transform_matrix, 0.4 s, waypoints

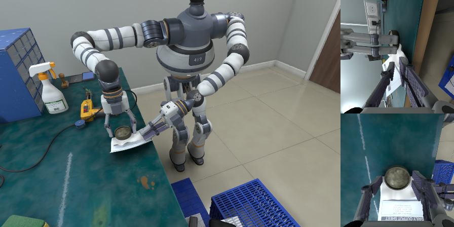R 349 -445 27, 5 0 -100, 3 100 0, 73. L 395 -367 23, 13 -93 -34, -5 33 -94, 13. Camera 909 -444 480, -76 26 -59, 35 94 -4
right matrix: -0.998 0.034 0.050 0.349 0.034 0.999 -0.003 -0.445 -0.050 -0.001 -0.999 0.027; gripper: 0.073
left matrix: -0.990 -0.047 0.133 0.395 -0.141 0.334 -0.932 -0.367 -0.001 -0.942 -0.337 0.023; gripper: 0.013

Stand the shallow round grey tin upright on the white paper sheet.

right matrix: -0.998 0.034 0.050 0.349 0.034 0.999 -0.002 -0.445 -0.050 -0.001 -0.999 0.022
left matrix: -0.990 -0.047 0.133 0.395 -0.141 0.336 -0.931 -0.367 -0.001 -0.941 -0.339 0.023
